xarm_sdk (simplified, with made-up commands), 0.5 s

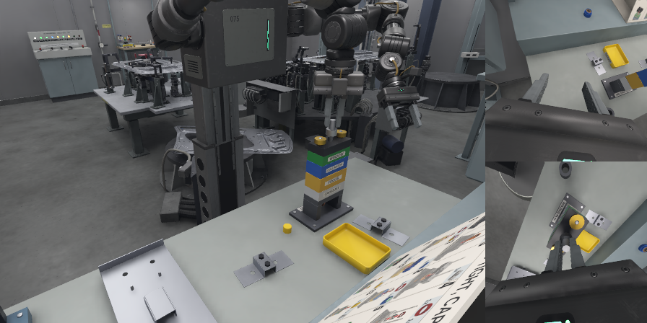R 532 -74 283, 0 0 -100, 73 68 0, 15. L 582 235 217, 62 -36 -70, -50 -86 0, 66. Base. Camera 953 -681 528, -71 54 -45, 61 79 -2
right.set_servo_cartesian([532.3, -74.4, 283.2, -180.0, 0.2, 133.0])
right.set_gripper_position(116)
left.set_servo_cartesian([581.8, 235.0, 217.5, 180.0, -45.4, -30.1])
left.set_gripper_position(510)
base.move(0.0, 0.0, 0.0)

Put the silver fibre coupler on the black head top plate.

right.set_servo_cartesian([532.5, -75.0, 273.0, -180.0, 0.2, 133.0])
right.set_gripper_position(55)
left.set_servo_cartesian([581.9, 235.1, 217.6, 180.0, -45.4, -30.3])
